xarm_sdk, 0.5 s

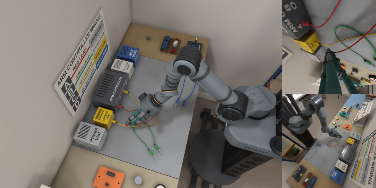R 616 194 883, 55 42 -72, -58 -43 -69, 16. Camera 413 615 1963, 16 -48 -86, -95 -30 -1
arm.set_servo_cartesian([616.3, 193.9, 883.3, -136.4, 0.3, -52.9])
arm.set_gripper_position(107)

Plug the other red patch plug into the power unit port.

arm.set_servo_cartesian([648.8, 280.8, 880.5, -135.9, -0.7, -80.3])
arm.set_gripper_position(55)
